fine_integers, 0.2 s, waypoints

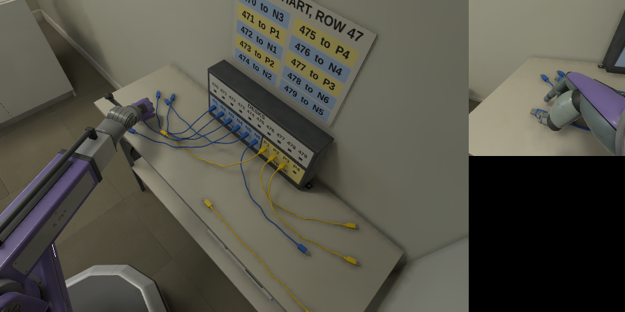R 541 533 32, -12 63 -77, 98 19 0, 8, tips 15 28 122, 15 67 123, 6 36 87, -9 31 78, -18 32 70. Base. Camera 419 -312 873, 33 46 -82, 85 -52 5
54056,53328,3244,-16154,-19597,-5853,835,1475,2812,12247,1513,6707,12282,577,3587,8663,-898,3114,7827,-1834,3247,6997,0,0,0

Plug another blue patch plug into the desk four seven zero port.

53308,53338,1802,-16077,-19733,-5748,116,1524,3209,12147,1563,6312,12233,573,3597,8680,-830,3100,7725,-1782,3267,7029,-1,-3,0
